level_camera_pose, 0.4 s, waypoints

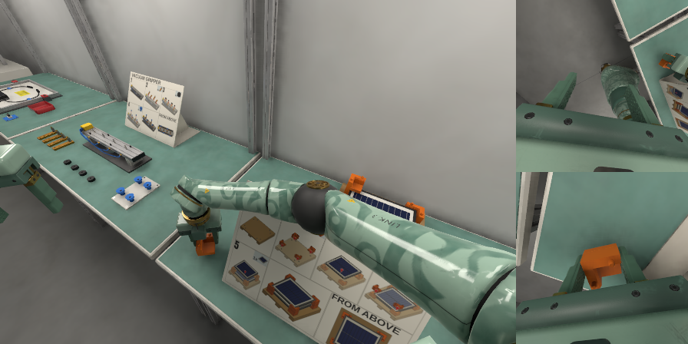R -156 572 337, 1 100 0, 99 -1 13, 49. L -415 301 237, 0 100 0, 97 0 26, 77. Base. Camera 616, 0 66 75, 100 0 0
R461643334501600500599499513049 L396575309500600500597500526077 B500500500

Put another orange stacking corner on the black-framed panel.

R469606335500600500596500526040
